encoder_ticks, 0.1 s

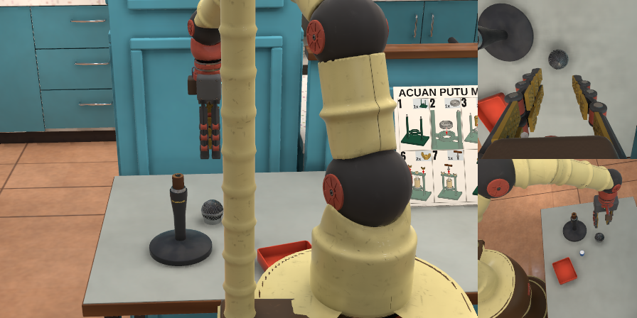R joints -24 20 27 82 0 50 -66, 601 254 199, 1 0 -100, 100 0 1, 44. Torso joints 247. Camera -925 199 855, 91 -1 -41, -1 -100 0
1774,2275,2358,2981,2045,2616,1299,44,247

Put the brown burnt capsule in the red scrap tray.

1756,2244,2353,3000,2044,2637,1318,44,247
